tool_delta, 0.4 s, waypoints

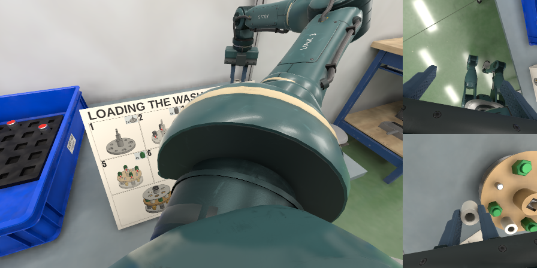R 139 308 648, 0 100 1, 99 0 -16, 28. L -376 68 -194, 0 100 0, 31 0 95, 110. Base. Head -72 42. Camera 475, 0 67 74, 100 0 0

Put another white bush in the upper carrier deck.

R516571521498501518472 L500500500 B501500500 E501500
